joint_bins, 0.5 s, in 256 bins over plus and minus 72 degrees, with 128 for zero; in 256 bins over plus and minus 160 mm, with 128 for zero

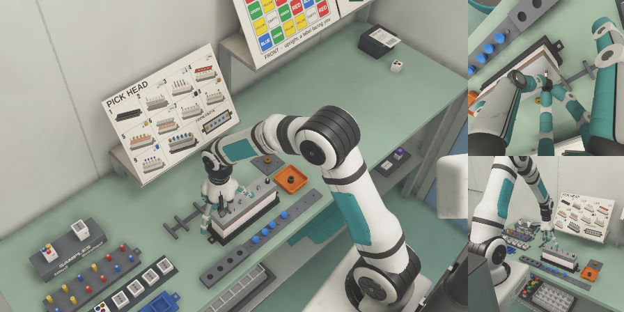R joints 0 29 110 0 41 8, 559 0 154, 0 0 -100, 99 -14 0, 11, tips 0 -13 146, 89 -29 145, 9 12 146, -7 10 146, -98 -32 141. Torso joints 791. Camera -5 597 1409, 41 -48 -78, -76 -65 0

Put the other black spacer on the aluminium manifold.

128 130 128 128 126 128 0 128 128 128 128 128 128 128 128 128 128 128 128 128 128 128 128
